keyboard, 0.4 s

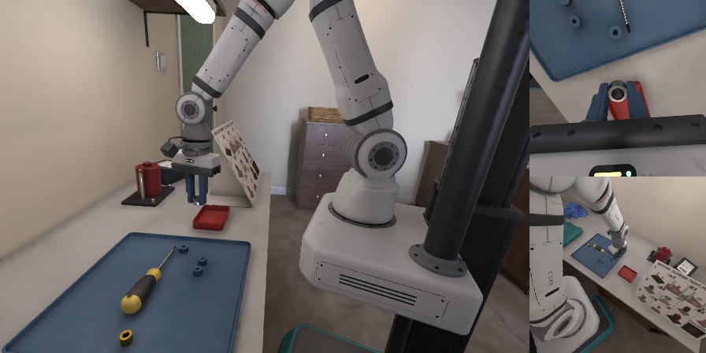R -159 262 582, 0 100 0, -95 -1 31, 23. Base. Camera 1164, 2 31 95, 100 -6 0

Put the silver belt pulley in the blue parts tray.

> d56 f23 s43 q1 x22
